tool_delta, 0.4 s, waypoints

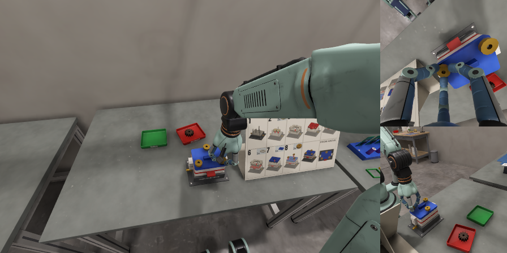R 123 490 325, 0 100 0, -57 0 82, 21, tips 0 -18 146, 16 9 146, -15 9 146. Base. Camera 619, 0 70 71, 100 0 0

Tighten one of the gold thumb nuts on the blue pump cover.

R501500500500500608485t500517492i479488487m521486487
